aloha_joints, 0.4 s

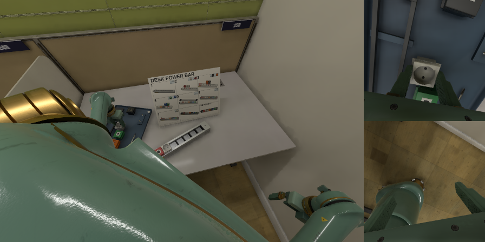R joints 5 -1 14 104 131 131 118, 358 -311 801, 0 0 -100, 0 -100 0, 110. L joints -6 20 52 88 62 -121 23, 192 594 794, -1 -1 -100, 52 -86 0, 43. Torso joints 398. Base. Head 37 56. Camera 103 43 1424, 45 34 -83, 61 -80 0
[-0.107, 0.347, 0.910, 1.537, 1.082, -2.108, 0.402, 0.39, 0.088, -0.021, 0.237, 1.814, 2.278, 2.292, 2.062, 1.00, 0.398, 0.000, 0.000, 0.000, 0.650, 0.970]

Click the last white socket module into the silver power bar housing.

[-0.099, 0.345, 0.940, 1.619, 1.162, -2.253, 0.488, 0.30, 0.088, -0.021, 0.238, 1.813, 2.279, 2.292, 2.062, 1.00, 0.398, 0.000, 0.000, 0.000, 0.650, 0.970]
